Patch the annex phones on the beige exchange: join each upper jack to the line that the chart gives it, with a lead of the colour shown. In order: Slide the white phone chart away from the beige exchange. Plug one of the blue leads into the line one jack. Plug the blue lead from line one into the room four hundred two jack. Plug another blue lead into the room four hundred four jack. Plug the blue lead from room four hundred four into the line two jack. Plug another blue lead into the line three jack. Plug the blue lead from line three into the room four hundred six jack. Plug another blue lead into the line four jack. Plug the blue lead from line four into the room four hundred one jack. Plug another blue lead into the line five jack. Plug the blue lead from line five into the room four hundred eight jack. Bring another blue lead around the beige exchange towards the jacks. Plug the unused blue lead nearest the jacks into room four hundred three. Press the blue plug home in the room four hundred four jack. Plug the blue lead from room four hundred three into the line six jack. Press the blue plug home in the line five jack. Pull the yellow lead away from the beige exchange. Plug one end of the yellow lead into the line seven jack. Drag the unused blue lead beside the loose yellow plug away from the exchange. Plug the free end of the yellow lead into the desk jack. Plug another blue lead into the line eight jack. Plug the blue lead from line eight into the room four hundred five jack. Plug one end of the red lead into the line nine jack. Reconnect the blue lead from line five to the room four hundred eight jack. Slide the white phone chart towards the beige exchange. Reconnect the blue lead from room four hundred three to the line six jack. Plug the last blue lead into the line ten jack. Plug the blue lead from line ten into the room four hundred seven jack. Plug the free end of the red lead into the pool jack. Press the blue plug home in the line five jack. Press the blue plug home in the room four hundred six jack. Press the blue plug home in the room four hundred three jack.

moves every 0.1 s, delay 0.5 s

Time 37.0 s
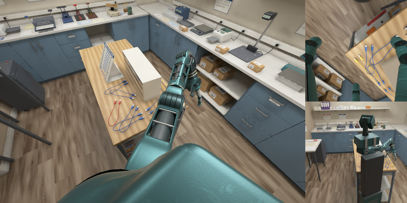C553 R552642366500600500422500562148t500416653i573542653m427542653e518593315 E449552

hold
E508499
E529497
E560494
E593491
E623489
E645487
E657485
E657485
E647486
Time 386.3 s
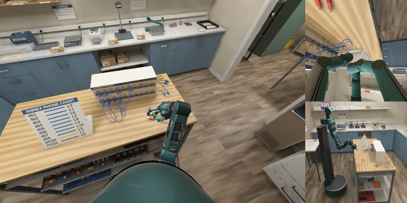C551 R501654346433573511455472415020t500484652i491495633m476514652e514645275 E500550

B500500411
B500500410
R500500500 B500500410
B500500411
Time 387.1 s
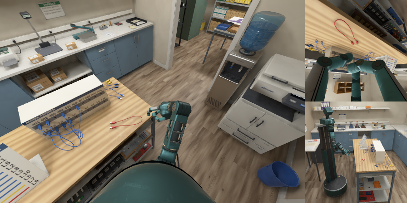C551 R501654346433573511455472415020t500484652i491495633m476514652e514645275 E500550

B500500424
B500500428
B500500433
B500500438
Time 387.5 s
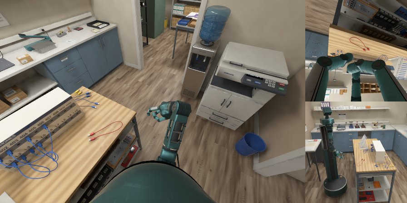C551 R501654346433573511455472415020t500484652i491495633m476514652e514645275 E500550

B500500444
R499500500 B500500449
B500500455
B500500462
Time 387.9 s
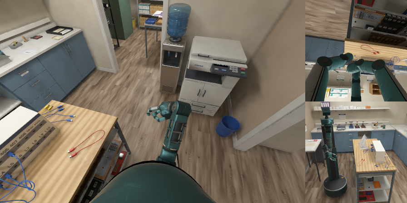C551 R501654346433573511455472415020t500484652i491495633m476514652e514645275 E500550

B500500469
R499500500 B500500475
B500500482
R498500500 B500500489
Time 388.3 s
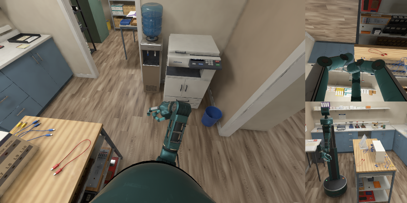C551 R501654346433573511455472415020t500484652i491495633m476514652e514645275 E500550

B501500496
B509500500
R500500500 B523500501
B538500501
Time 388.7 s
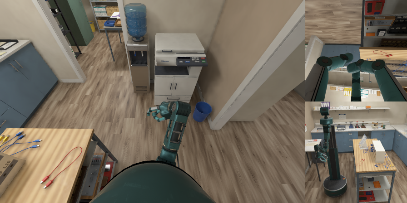C551 R501654346433573511455472415020t500484652i491495633m476514652e514645275 E500550

B550500502
B559500502
B563500501
B562500501
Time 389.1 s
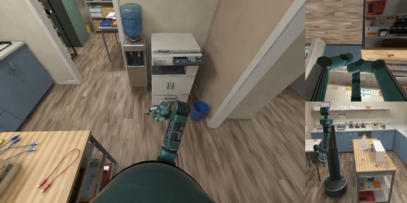C551 R501653347433573511455472415020t500484652i491495633m476514652e514645276 E500550

B557500501
B549500501
B538500501
B524500501
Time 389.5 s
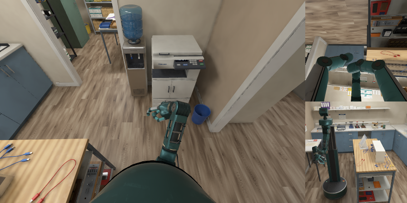C551 R501654346433573511455472415020t500484652i491495633m476514652e514645275 E500550

hold
hold
hold
hold
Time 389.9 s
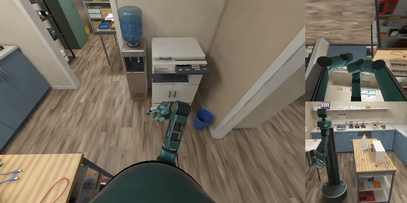C551 R501654346433574511455472415020t500484652i491495633m476514652e514645274 E500550

hold
hold
B501500500
B507500500
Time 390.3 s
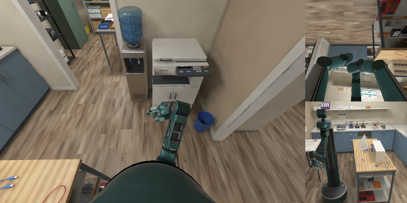C551 R501654346433574511455472415020t500484652i491495633m476514652e514645273 E500550

B517500500
B529500501
B540500501
B550500501
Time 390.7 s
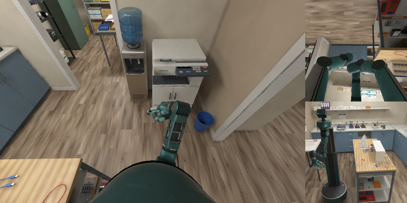C551 R501654346433573511455472415020t500484652i491495633m476514652e514645274 E500550

B558500501
B563500501
B567500501
B570500501
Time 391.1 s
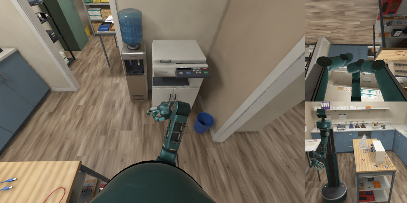C550 R501653347433573512455473415020t500484652i491495633m476514652e514645277 E500550

B571500501
B569500501
B566500501
B560500501
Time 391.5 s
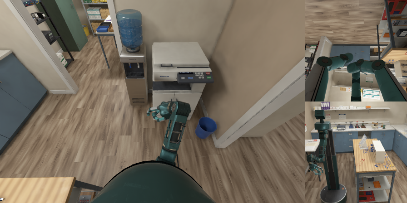C551 R501654346433573511455472415020t500484652i491495633m476514652e514645274 E500550

B553500501
B544500501
B534500501
B523500500
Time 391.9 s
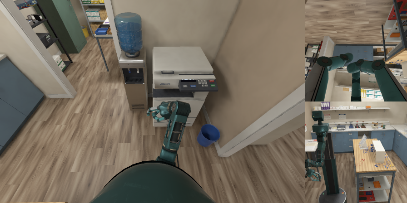C551 R501654346433573511455472415020t500484652i491495633m476514652e514645274 E500550

B511500500
B505500502
B505500507
B511500514
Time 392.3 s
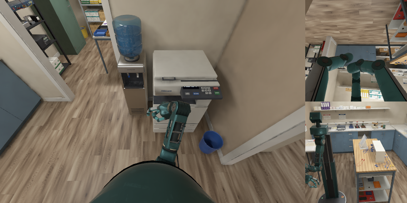C551 R501654346433574511455472415020t500484652i491495633m476514652e514645274 E500550

B517501521
R499502505 B523501529
B528501535
B533501541
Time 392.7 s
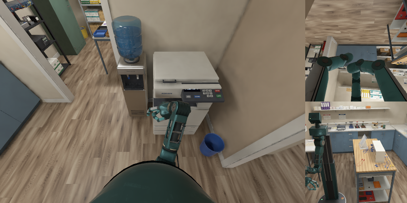C551 R501654346433574511455472415020t500484652i491495633m476514652e514645274 E500550

B537502548
R499500499 B542502554
B547503559
B551503563
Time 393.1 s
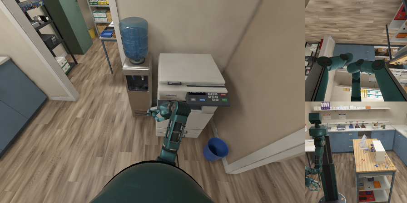C551 R501653347433573511455472415020t500484652i491495633m476514652e514645275 E500550

R499501503 B555504568
B558504572
R498500500 B561504576
B563505579
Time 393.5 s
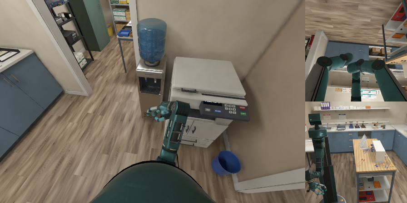C551 R501653347433573511455472415020t500484652i491495633m476514652e514645276 E500550

R498500500 B566505583
B568506585
B569506586
B570506587
